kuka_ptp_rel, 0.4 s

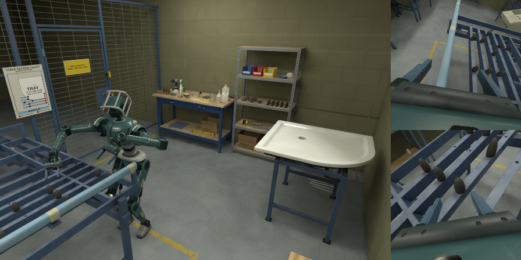R joints 84 58 -102 93 -74 20 -23, 593 -212 91, 58 57 -58, 69 -72 -1, 70. L joints 103 77 -81 130 -119 66 55, 493 278 319, 85 -9 -52, -10 -99 1, 110. Torso joints 390. Base. Camera 1512 1528 1141, -82 -43 -37, -46 89 0

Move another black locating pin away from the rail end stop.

R: PTP_REL {A1 -1.51, A2 -3.26, A3 1.54, A4 -4.47, A5 1.96, A6 0.58, A7 -2.38}
L: PTP_REL {A1 -0.04, A2 0.02, A3 -0.02, A4 -0.03, A5 -0.01, A6 -0.05, A7 -0.02}
